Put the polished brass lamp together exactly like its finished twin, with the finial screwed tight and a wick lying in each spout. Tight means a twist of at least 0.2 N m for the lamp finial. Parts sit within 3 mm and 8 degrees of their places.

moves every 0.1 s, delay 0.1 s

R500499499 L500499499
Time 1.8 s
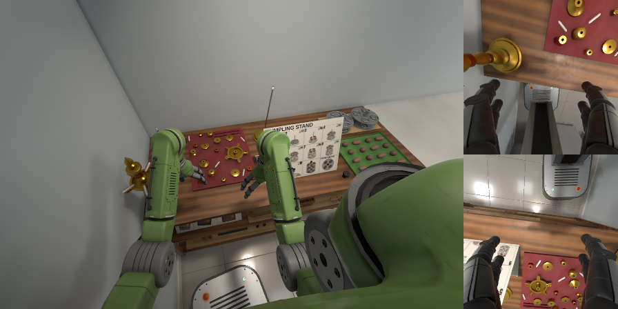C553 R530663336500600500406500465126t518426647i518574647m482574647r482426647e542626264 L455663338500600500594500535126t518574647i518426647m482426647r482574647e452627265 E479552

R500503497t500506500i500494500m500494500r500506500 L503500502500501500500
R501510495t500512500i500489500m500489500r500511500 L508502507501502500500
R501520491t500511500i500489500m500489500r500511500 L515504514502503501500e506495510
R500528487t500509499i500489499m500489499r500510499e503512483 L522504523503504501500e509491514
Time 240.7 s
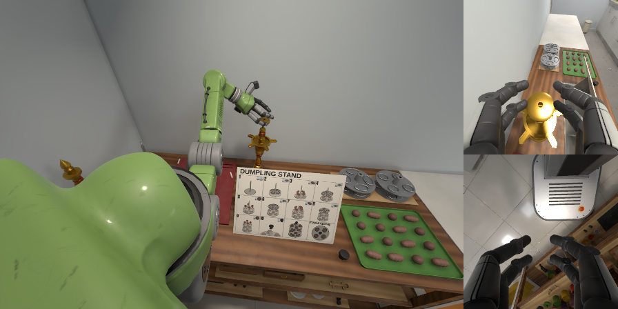C542 R559712221500600500436500577029t518477647i518523646m482523646r482477647e512633163 L538599420582558503503500400037t519527646i518473647m482471647r482530647e482591347 E550542

L500508498r500465487
L500511498m500533488r500465486
L500511498
L500509498r500464486
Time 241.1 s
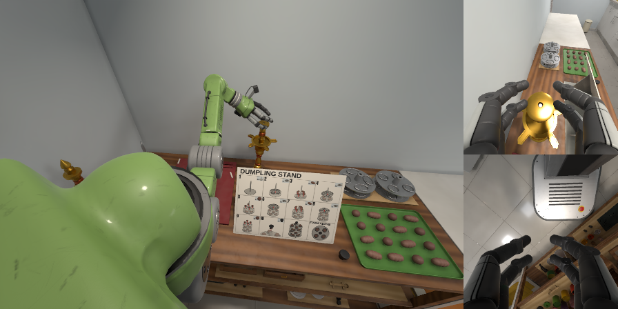C542 R560712221500600500436500577029t518477647i518523646m482523646r482477647e512633163 L538604420582558503504500400037t519527646i518473647m482471647r482530647e482594346 E550542

L500505498m500534487
hold
Lr500463485
L500500499m500535487
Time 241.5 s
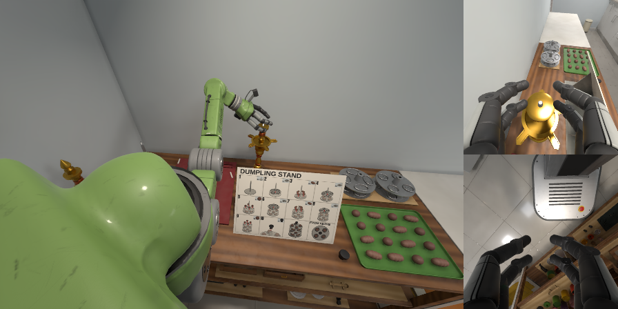C542 R560712221500600500436500577029t518477647i518523646m482523646r482477647e512633164 L538606420582558503504500400037t519527646i518473647m482470647r482529647e482596346 E550542

hold
Lm500536486r500462484
hold
Lt500506500i500494500m500530488r500467487
Lt500512500i500488500m500524491r500473489
Lt500512500i500488500m500521492r500476491
Lm500520492r500478491
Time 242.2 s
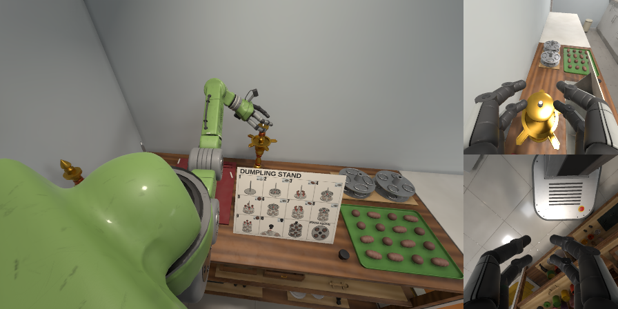C542 R560712222500600500436500577029t518477647i518523646m482523646r482477647e512633164 L538606421582558503504500400053t519535646i518466647m482470646r482529646e482596346 E550542

Lm500518493r500481492
Lm500517494r500483493
Lm500515496r500484495
Lm500513497r500486496
Lm500511498r500488497
Lm500510498r500490498
Lm500508499r500491499
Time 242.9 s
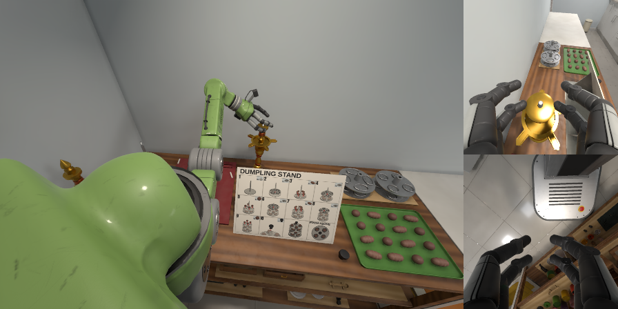C542 R559712222500600500436500577029t518477647i518523646m482523646r482477647e512633164 L538607421582558503504500400063t519540646i518461647m482469645r482530645e482596346 E550542

Lm500506499r500493499
Lm500505500r500495500
Lm500503500r500496500
Lm500501501r500498500
L500499498m500500501r500499500
Lm500498501r500501500
Lm500497500r500503501
Lm500496500r500505501
Lm500494500r500506501
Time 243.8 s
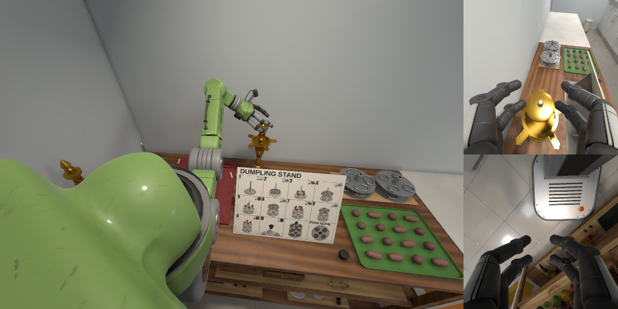C542 R559712221500600500436500577029t518477647i518523646m482523646r482477647e512633163 L538607420582558503504500400063t519540646i518461647m482466646r482533646e482596346 E550542

Lm500495500r500506500
Lm500496500
L497496498r500503500
L491492498
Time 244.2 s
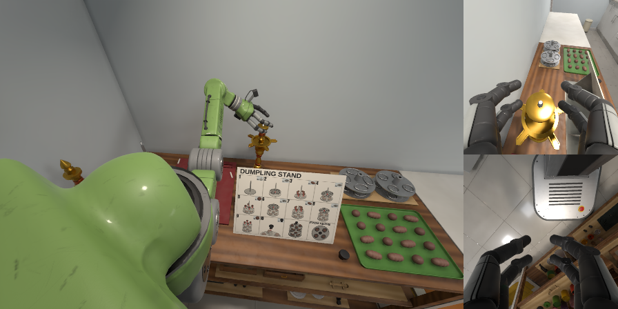C542 R559712221500600500436500577029t518477647i518523646m482523646r482477647e512633163 L538606420582558503504500400063t519540646i518461647m482461646r482539647e482596346 E550542

L481489499
L472489499
L461497502500500501500
L452510506500500502500
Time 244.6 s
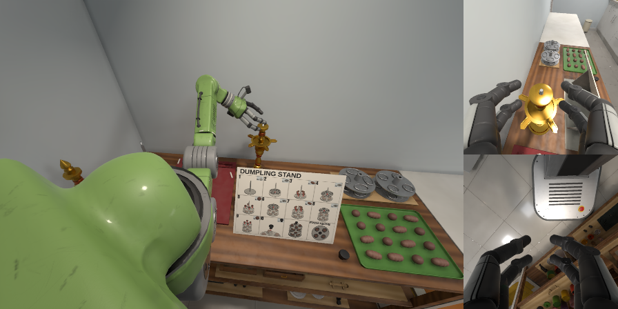C542 R559712221500600500436500577029t518477647i518523646m482523646r482477647e512633163 L529603421582558503504500400063t519540646i518461647m482460646r482540647e479594346 E550542

L447519509500499502500e476500504
L446525509500497503500e475503503
L447527509500494504500e477506501
Re500501500 L448527509500492504500e477509499
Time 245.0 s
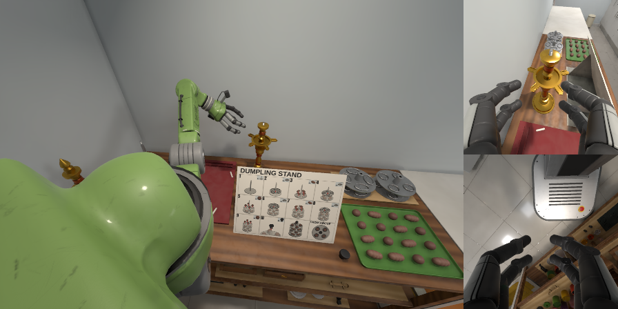C542 R560711221500600500436500577029t518477647i518523646m482523646r482477647e512633163 L507611425579560505507500400063t519540646i518461647m482460646r482540647e469592347 E550542

L449530509499488503500
L450531510500483503500
L452535511500477502500
L454536513500471502500
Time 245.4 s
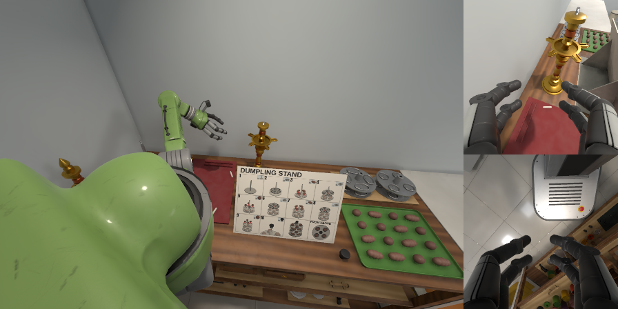C542 R560711221500600500436500577029t518477647i518523646m482523646r482477647e512633163 L485624430574564520526500403063t519540646i518461647m482460646r482540647e460597346 E550542

L457538514500466501500
L460539516501461500500
L462541517502458499500
L462540519503458499500
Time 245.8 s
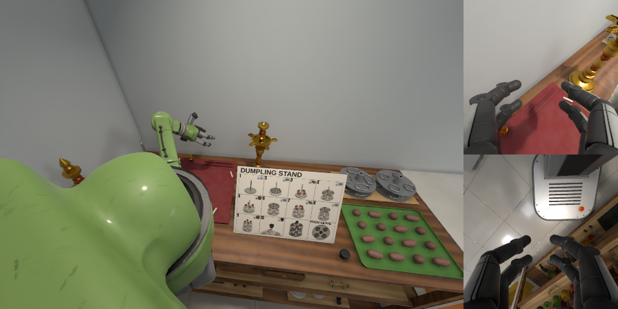C542 R560711221500600500436500577029t518477647i518523646m482523646r482477647e512633163 L467640438556564553569499428063t519540646i518460647m482460646r482540647e457613335 E550542

L462539520504459499500
L462538521505461499500
L465535520505465500500
L470530517504471501500
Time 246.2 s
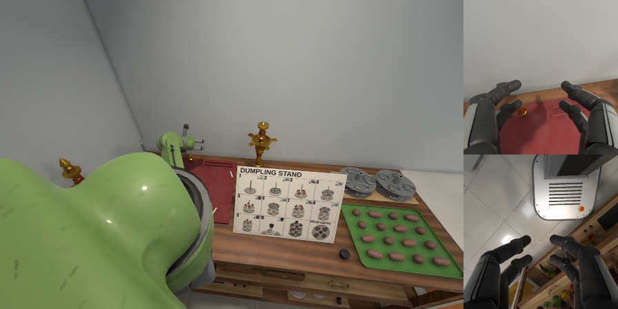C542 R560711222500600500436500577029t518477647i518523646m482523646r482477647e512633164 L449657448520561577597499475063t519540646i518460647m482460646r482540647e461625327 E550542

L478522513504479501500
L485516509503486501500
L492509505502491501500
hold
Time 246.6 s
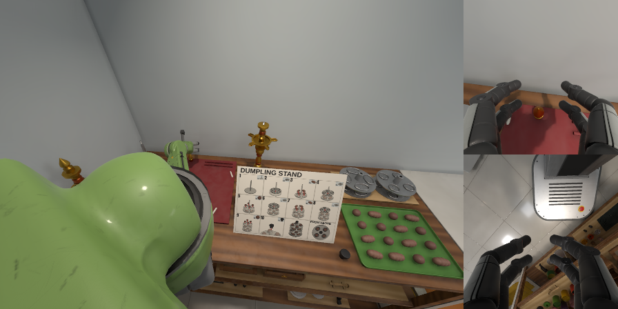C542 R560711221500600500436500577029t518477647i518523646m482523646r482477647e512633163 L439666453499558581600500502063t519540646i518460647m482460646r482540647e462626328 E550542

hold
L501498499
hold
L500499499
hold
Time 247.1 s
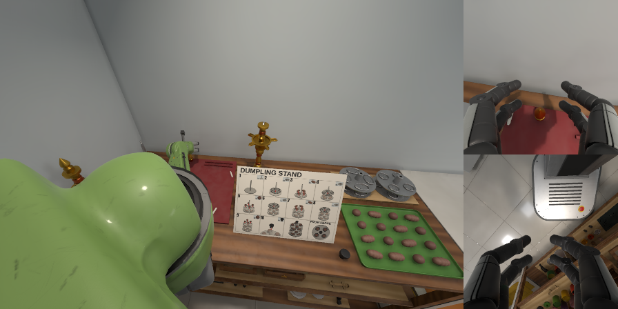C542 R560711221500600500436500577029t518477647i518523646m482523646r482477647e512633163 L439667453497557582600500504063t519540646i518460647m482460646r482540647e463626328 E550542

hold
Lt500494500i500506500m500506500r500494500
Lt500489500i500511500m500511500r500489500
Lt500492500i500508500m500508500r500492500
Lt500492499i500513498m500512498r500487498
Lt500499500i500502500m500502500r500498500
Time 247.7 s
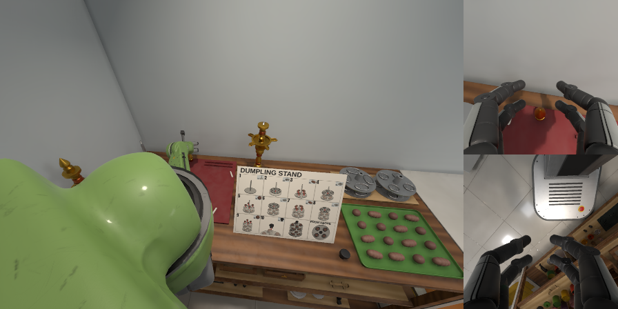C542 R560711221500600500436500577029t518477647i518523646m482523646r482477647e512633163 L439667453497557582600500504047t519531647i518468647m482468647r482532647e463627328 E550542

Lt500497499i500505499m500504499r500495499
Lt500486497i500518495m500518495r500482495
Lt500499501i500500501m500500501r500500501
L500503499
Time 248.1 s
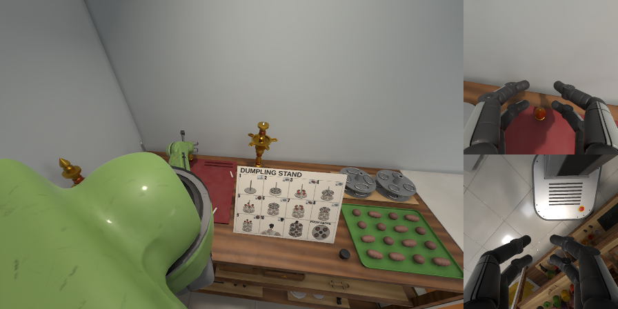C542 R560711221500600500436500577029t518477647i518523646m482523646r482477647e512633163 L439667453497557582600500504032t519525645i518477645m482476645r482523645e463626328 E550542

L500511498t500507502m500491503
L500519498
L500525499i500498500
L500526499
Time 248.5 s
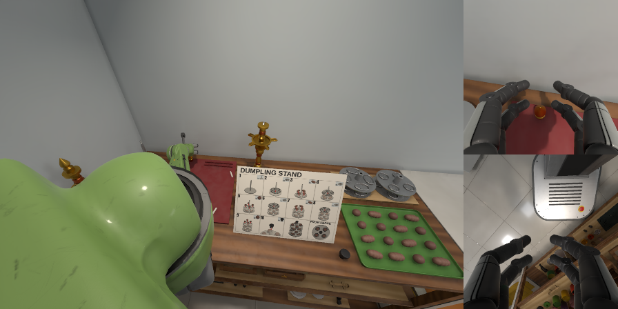C542 R560711222500600500436500577029t518477647i518523646m482523646r482477647e512633164 L439672453497558582600500504038t519527647i518474647m482473647r482527647e463627328 E550542

L500524499
L500517499
L500513498
L500508498
